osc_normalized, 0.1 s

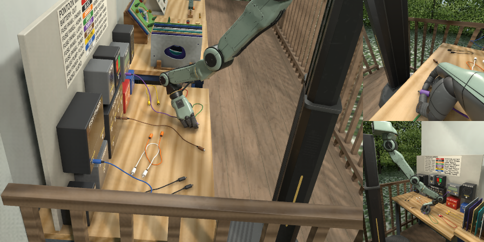R 362 -173 -2, -44 -19 -88, -40 92 0, 2, tips 23 40 128, 25 68 130, 8 54 76, -14 51 67. Base. Camera 80 1264 964, 20 -82 -54, -96 -28 6

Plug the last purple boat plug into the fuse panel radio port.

[0.000, 0.000, 0.000, 0.000, 0.000, 0.000, 0.89, -0.003, -0.022, 0.006, -0.003, 0.029, 0.003, 0.000, -0.001, 0.023, 0.000, -0.004, 0.013, 0.000, 0.000, 0.000]
